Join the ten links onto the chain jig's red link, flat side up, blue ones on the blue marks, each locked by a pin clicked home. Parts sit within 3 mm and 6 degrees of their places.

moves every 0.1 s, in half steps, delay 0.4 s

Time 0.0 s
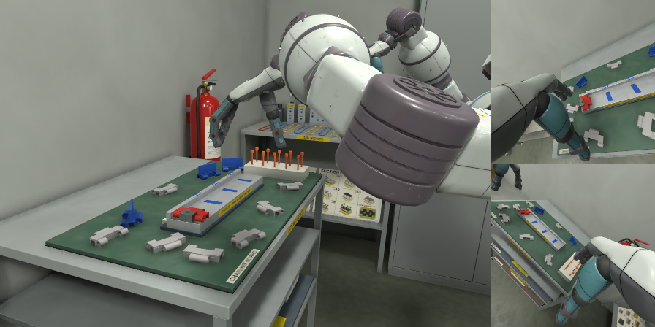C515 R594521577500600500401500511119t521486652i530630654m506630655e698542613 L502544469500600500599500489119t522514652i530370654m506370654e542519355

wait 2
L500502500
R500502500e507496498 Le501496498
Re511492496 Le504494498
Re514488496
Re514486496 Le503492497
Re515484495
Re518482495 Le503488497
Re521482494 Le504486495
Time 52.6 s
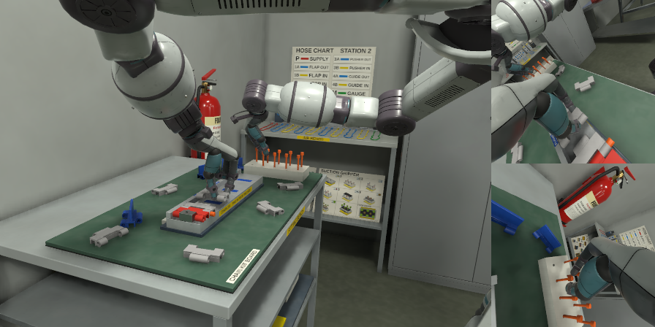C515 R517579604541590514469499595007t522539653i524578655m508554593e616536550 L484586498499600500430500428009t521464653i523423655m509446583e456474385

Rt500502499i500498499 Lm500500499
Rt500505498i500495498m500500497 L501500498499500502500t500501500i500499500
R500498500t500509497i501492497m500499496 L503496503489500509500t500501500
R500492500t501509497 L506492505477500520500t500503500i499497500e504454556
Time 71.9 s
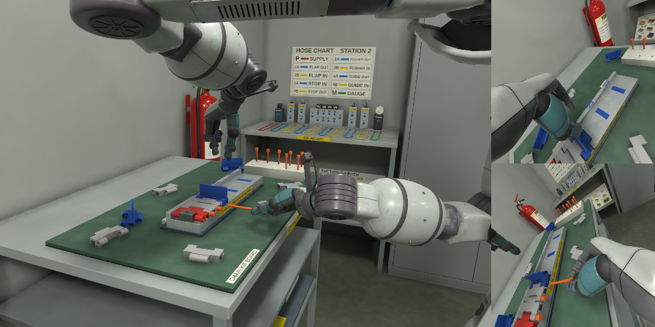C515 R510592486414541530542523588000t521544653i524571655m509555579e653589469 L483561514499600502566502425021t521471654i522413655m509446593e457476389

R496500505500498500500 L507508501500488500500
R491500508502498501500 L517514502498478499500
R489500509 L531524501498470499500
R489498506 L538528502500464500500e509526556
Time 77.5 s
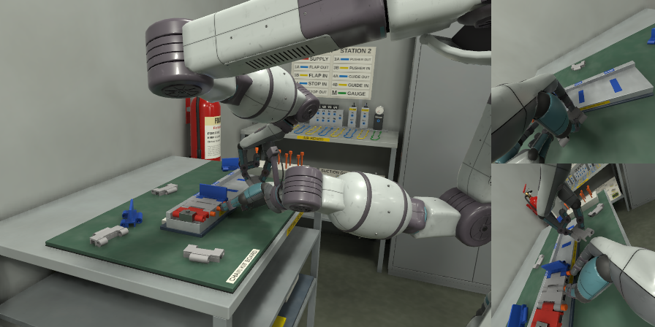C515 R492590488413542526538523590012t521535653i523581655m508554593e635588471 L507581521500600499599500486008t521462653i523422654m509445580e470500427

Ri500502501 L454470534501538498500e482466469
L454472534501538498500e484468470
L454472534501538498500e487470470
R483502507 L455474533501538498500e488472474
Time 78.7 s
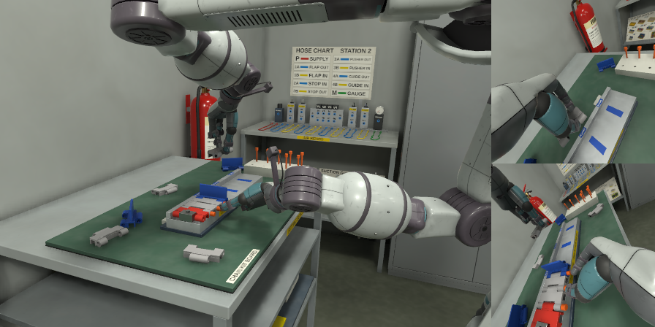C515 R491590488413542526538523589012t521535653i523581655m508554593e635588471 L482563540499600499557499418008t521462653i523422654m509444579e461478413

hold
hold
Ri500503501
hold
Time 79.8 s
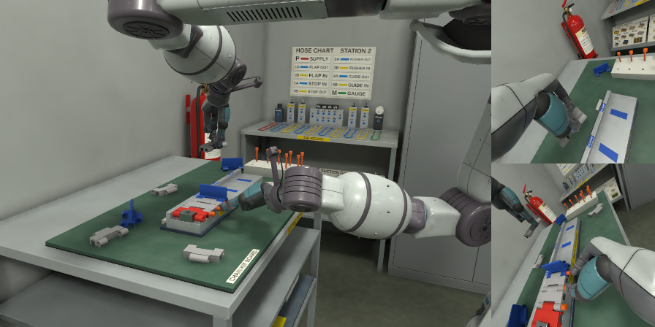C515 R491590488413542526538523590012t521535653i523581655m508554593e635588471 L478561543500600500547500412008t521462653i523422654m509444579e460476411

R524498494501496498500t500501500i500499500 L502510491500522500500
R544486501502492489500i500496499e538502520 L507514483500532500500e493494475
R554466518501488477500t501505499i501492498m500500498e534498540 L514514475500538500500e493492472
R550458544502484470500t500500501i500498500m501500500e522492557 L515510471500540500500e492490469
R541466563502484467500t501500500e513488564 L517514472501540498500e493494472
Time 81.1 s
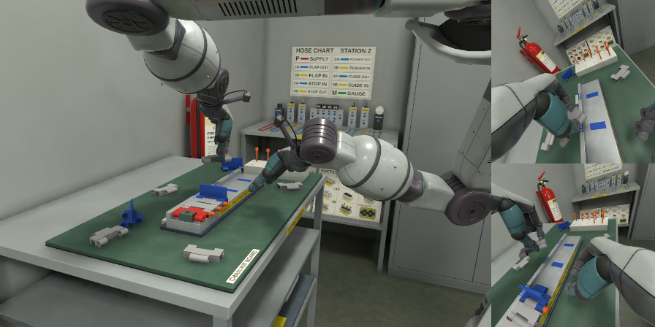C515 R508582507431571513526508596008t521538653i523578655m509554593e643584493 L483568532499600500493500400008t521462653i523422654m509444579e458474401

R527482590502484464500e495456578 L515520468498540499500
R527480590503484466500e495452575 L516520469498540499500
R527482590503486466500e496452571 L515524471498540499500
R526482589502486464500e495450570 L512530471500538500500
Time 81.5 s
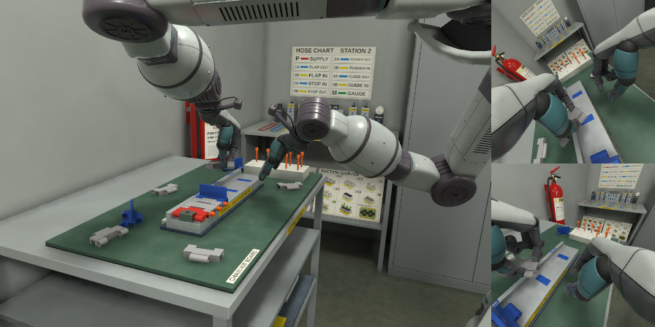C515 R515578528453588508515499599009t521537653i523579655m509554593e642577510 L487572525499600500461500408008t521462653i523422654m509444579e458477397

R526482589502484464500e494448567 L507536474500528500500
R524484591502484464500e497448564 L503536479498514499500
R524484588503484466500e497448558 L499524486
R525484586503484466500e497446555 L500510494
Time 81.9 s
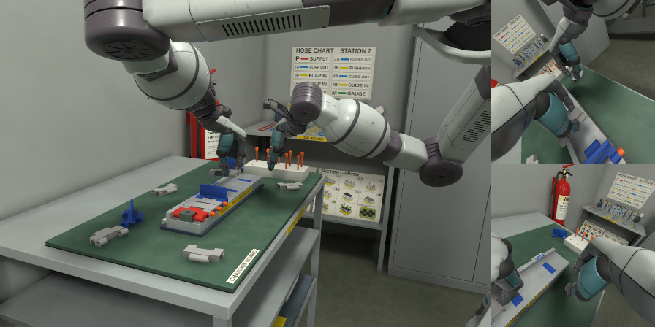C515 R521575547475597506504495600009t521537653i523579655m509554593e641568525 L491577519499600500437500422008t521462653i523422654m509444579e458484395

R524486585502484467500e496446550
R524490585502486467500e496448547
R522492581503484466500
R522494578503484466500
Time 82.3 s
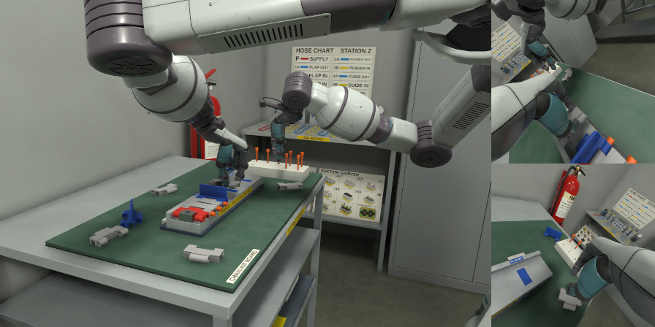C515 R527572563497600506492494600009t521537653i523579655m509554593e639557538 L491583515500600500430500429008t521462653i523422654m509444579e458489394

R519498572503484466500
R520506565504486469500
R516520549502490480500
R511526533501494490500
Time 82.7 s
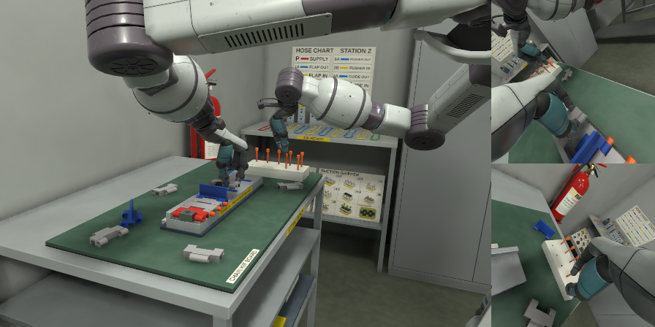C515 R533569582524597510478496597009t521537653i523579655m509554593e638546548 L491583515500600500430500429008t521462653i523422654m509444579e458489394

R507520517
hold
hold
hold
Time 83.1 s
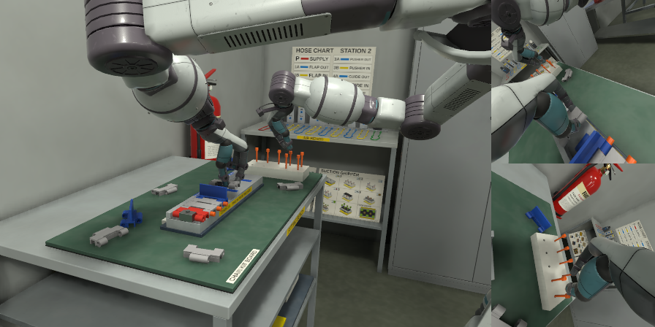C515 R537571595541590513470500595009t521537653i523579655m509554593e636539553 L491583515500600500430500429008t521462653i523422654m509444579e458489394

hold
hold
L502498501
L503496500
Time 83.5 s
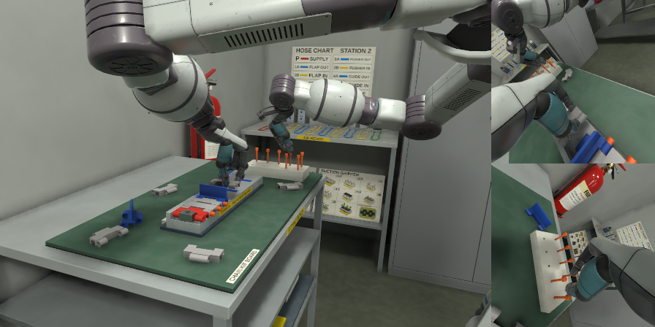C515 R538573596541590514469499595009t521537653i523579655m509554593e637539553 L491583515500600500430500429008t521462653i523422654m509444579e458489394

hold
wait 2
R499520502 L499510502
R497538500t500501500i500498500 L500520503
R498538499t500504500i500495500e501508496 L500530503
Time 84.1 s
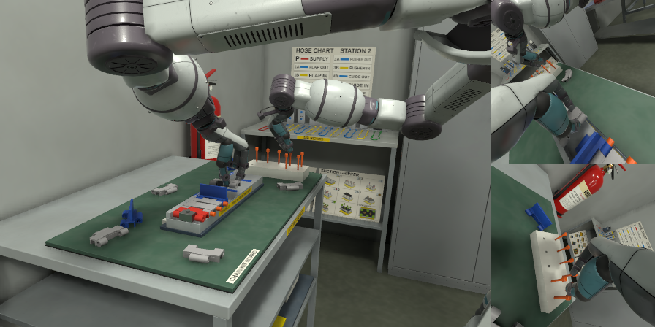C515 R538573596541590514469499595009t521537653i523579655m509554593e637539553 L492582515500600500430500429008t521462653i523422654m509444579e458489394

R497518500502500501500 L499528502
Rt500504500i501495500 L499522502
Rt500504500i501495500 L502518501t501494499i501507499
Ri501495500 L502508501t500498500i500502500
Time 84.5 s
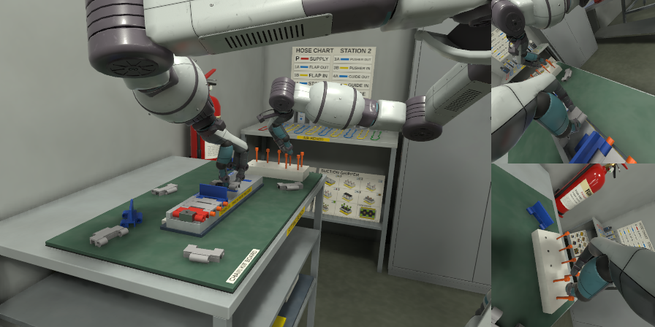C515 R538577596542590514469500595009t521537653i523579655m509554593e637541552 L492585515500600500430500429008t521462653i523422654m509444579e459490394

Rt500504500i501495500 L498502499t500501500i500500499
Rt500502499i500497499 Li500499500
Rt501506498i501494497m500500497 L501500498499500502500t500501500
R500500500t501509497i501491496m500499496 L506496502491500511500i500499500
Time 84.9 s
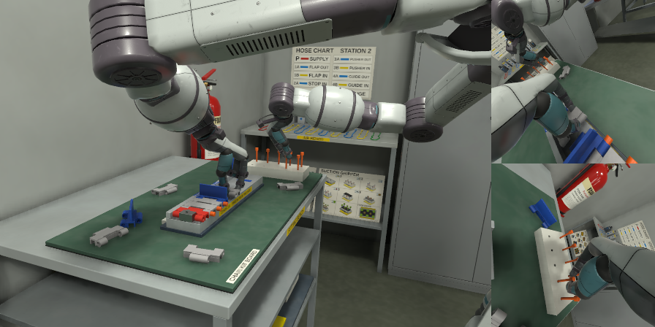C515 R537579596541590514469499595001t522542653i524573655m509554593e638541552 L491590515500600500430500429009t521462653i523422655m509444579e459493395

R500494500i501492497 L506492505479502521500t500501500i500499500
R502480501i501492498m500500496 L506490508473502527500i500499499e505434576
R502466501m500500496 L508492507472500529500
R502446501m500500496 L504492501472498529500t501501500i500499500m500501502
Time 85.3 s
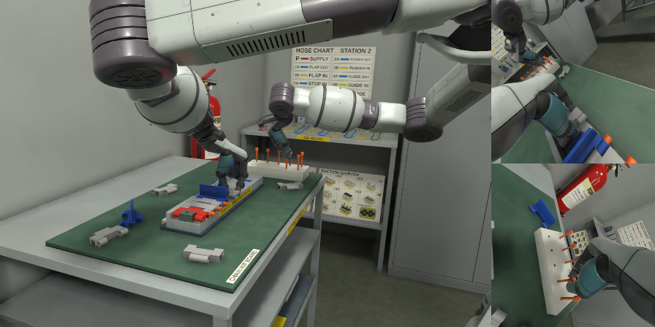C515 R537579596541590514469499595000t522542653i524571655m509554592e638541552 L491590515500600500430499429011t521464653i523420655m509444579e459493395

R498432496499502502500m500500496 L501492493473500527500m500501505
R502440480499506513500 L496496486483500517500t500501500m500501507
R506460460497512524500m500500496 L492500482492500506500t500501500m500500506
R506484444496516531500 L485502487m500500503
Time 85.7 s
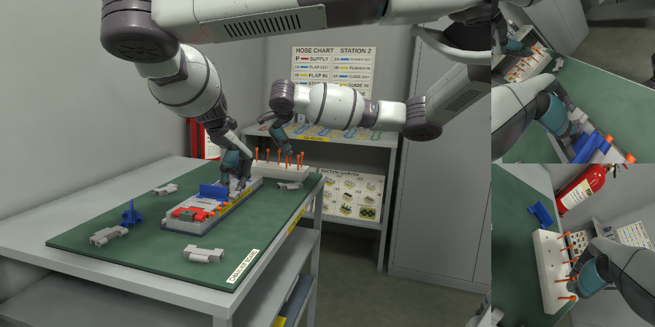C515 R538576596541590514469499595000t522543653i524571655m509554587e637540553 L492588515483597484431477431012t521465653i523419654m509444579e460482408

R500494436499518534500m500501497e527536476 L481498497
R494506431499518534500 L480498498
R492514427498518533500 L485500492
R491518423497516534500m500501498 L491500492
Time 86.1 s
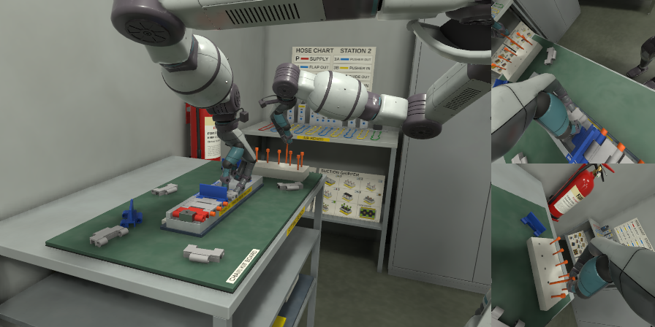C515 R538565592533594512473497596000t521543653i524571655m509554583e639539554 L491588513472591471435460435013t521466653i523418655m509446585e462477416

R489516421498516536500 L495500493
R489518421498516536500e518550449 L498500496i499501500
R488520420498516533500e516550448 L500500497
R488522420498518533500e515550444 L503492500
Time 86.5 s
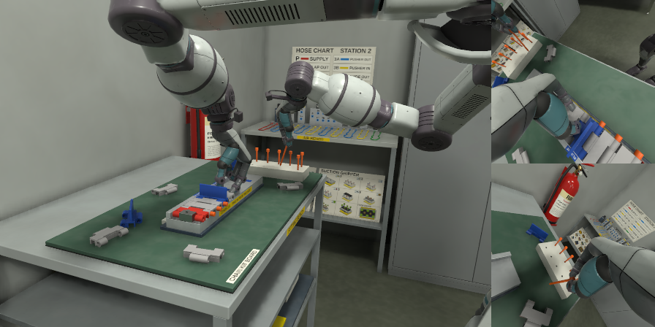C515 R536565578510599508487493599000t521543653i524571655m509555580e644548547 L487587511472591471435460435014t521466653i523418655m509446586e461477414

R488522417497518534500 L506480502e500482503
R488520417498516536500 L506454502e498468499
R487522414499516534500 L504434501500498500500t500502500i500499500m500500502e496460489
R487524414499516534500 L489426491504488501500t500505500i500496500m500500503e491460465
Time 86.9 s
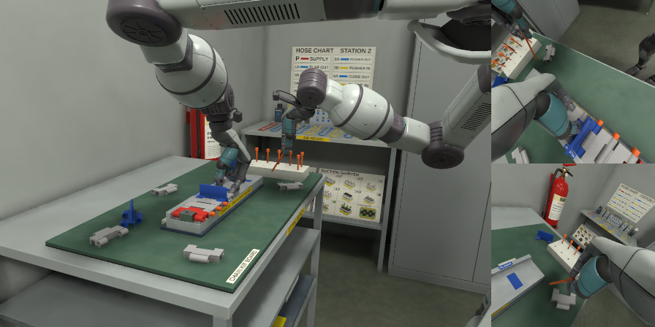C515 R533569562485599507500493600000t521543653i524571655m509556578e649559537 L487587510472591471435460435014t521466653i523417655m509446586e461477413

R486524416499516534500 L470434479508474499500m500501504e486464443
R486524416498516536500 L451458468510466498500m500501504e482478426
R485526415498518536500 L441484461511464496500m500500503e485492420
R485526417498518536500 L433502458513464498500e488502417
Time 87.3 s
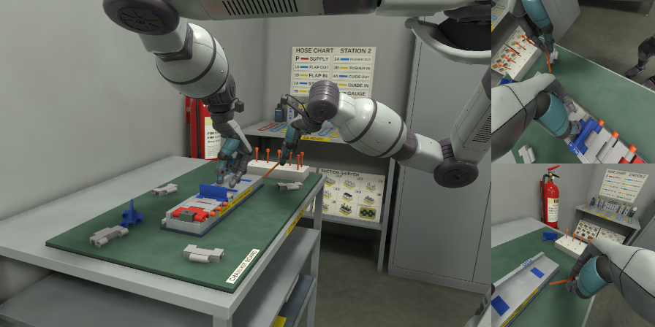C515 R530573545462592509513496599000t521543653i524571655m509556578e652570523 L488579511471591471436460435014t521466653i523418655m509446586e460471412

R483522419499516534500 L431504458514462499500m499499502e490504417
R486526419499516534500 L430512455513462498500e493508420
R485528420498518536500 L429516454513464498500e496512422
R482526423498518536500 L426514454513464501500e499510422
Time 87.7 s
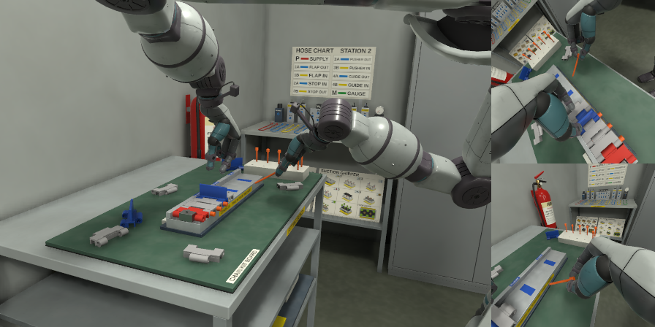C515 R527577527442580513525502597000t521543653i524571655m509556578e656579506 L480570505478593472451465420020t521471653i523414655m509447591e457467398

R482532426498516536500 L429518451513462501500e502512425
R477536432499516534500 L429520451513462498500e504512426
R474536442499516534500 L429514454514464499500
R472540459500510521500e490508457 L438516459511470499500
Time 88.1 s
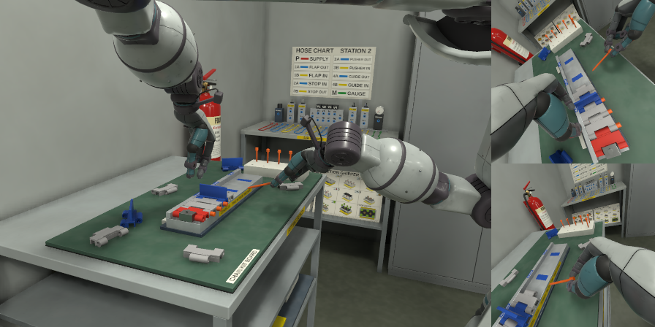C515 R523581511425563520535511593000t521543653i524571655m509556578e659585489 L466572496486596476474473407021t521471653i523414655m508446593e456468381

R475538480501504508500e486504482 L453512469507476501500
R483522498e489500498 L473506485504486501500
L493504496
hold
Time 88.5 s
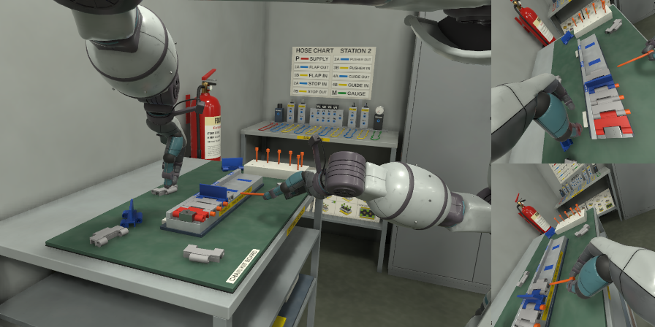C515 R518587497415544529541522589000t521543653i524571655m509556578e660588473 L451575486493598482500482402021t521471653i523414655m508446593e457470366

hold
hold
hold
R497500500 L497500500
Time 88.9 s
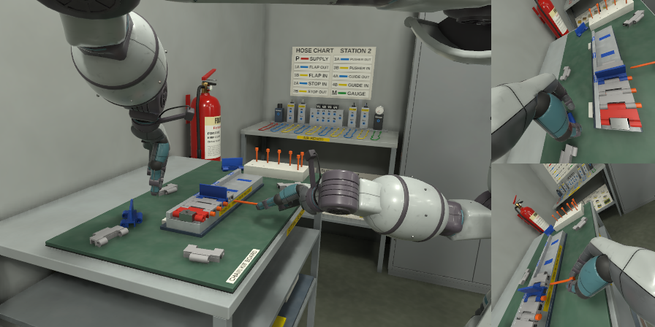C515 R514592495414540531542523588000t521543653i524571655m509556578e658589470 L445577482495599485511486402021t521471653i523414655m508446593e458472361

hold
hold
hold
R495500503500502503500 L487504491503490500500
